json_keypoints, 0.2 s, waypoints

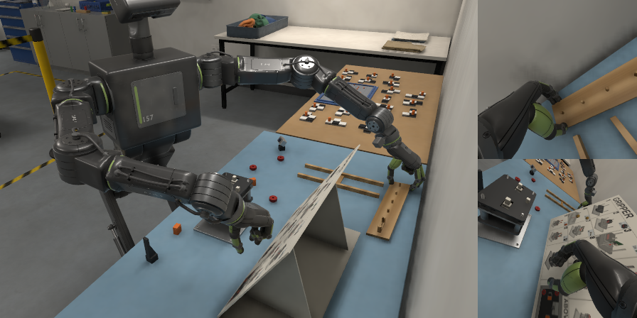R 575 -47 104, 0 0 -100, -10 99 0, 31, tips 15 24 125, 24 70 125, 6 69 125, -10 40 66, -21 39 59. L 603 568 20, 1 0 -100, -91 -40 0, 46, tips 13 -16 124, 23 -77 125, 7 -78 125, -10 -43 56, -22 -42 51. Base. Camera 1053 -429 673, -69 52 -50, 61 79 -2
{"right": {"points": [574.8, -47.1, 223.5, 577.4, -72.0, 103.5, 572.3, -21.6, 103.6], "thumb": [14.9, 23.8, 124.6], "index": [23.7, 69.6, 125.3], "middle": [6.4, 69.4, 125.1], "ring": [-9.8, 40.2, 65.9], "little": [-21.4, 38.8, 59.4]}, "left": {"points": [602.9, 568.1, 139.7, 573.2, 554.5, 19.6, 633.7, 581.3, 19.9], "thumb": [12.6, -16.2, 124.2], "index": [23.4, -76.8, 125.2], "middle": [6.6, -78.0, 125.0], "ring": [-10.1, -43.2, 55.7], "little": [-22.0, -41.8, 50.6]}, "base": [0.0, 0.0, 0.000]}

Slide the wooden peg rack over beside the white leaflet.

{"right": {"points": [574.9, -47.1, 223.6, 577.5, -72.1, 103.5, 572.3, -21.6, 103.6], "thumb": [15.0, 23.9, 124.7], "index": [23.7, 69.5, 125.3], "ring": [-9.8, 40.1, 65.9], "little": [-21.2, 38.8, 59.5]}, "left": {"points": [602.4, 567.6, 139.8, 579.6, 557.3, 19.6, 626.6, 578.1, 20.0], "thumb": [18.5, -39.3, 119.2], "index": [22.3, -67.0, 123.9], "middle": [6.0, -66.6, 122.5], "ring": [-10.3, -43.5, 55.5], "little": [-21.6, -41.7, 50.6]}, "base": [0.0, -0.3, 0.000]}
